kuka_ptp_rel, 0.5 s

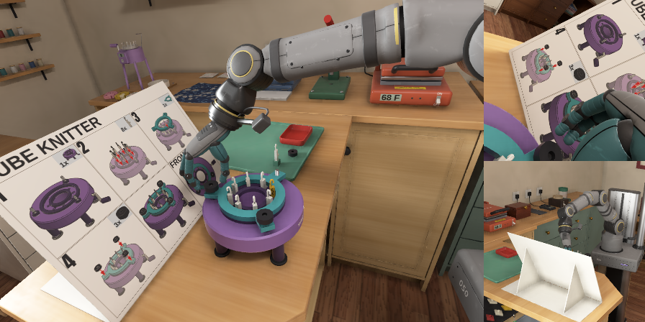R joints 27 37 15 66 18 51 -49, 617 -97 131, -1 0 -100, 92 40 -1, 37, tips 13 14 104, 18 64 105, 4 64 105. Torso joints 539. Base. Camera 439 299 425, 23 -82 -52, -97 -20 -11

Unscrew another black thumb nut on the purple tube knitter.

PTP_REL {A1 -33.31, A2 -0.05, A3 -32.95, A4 1.88, A5 -26.54, A6 0.68, A7 75.11}
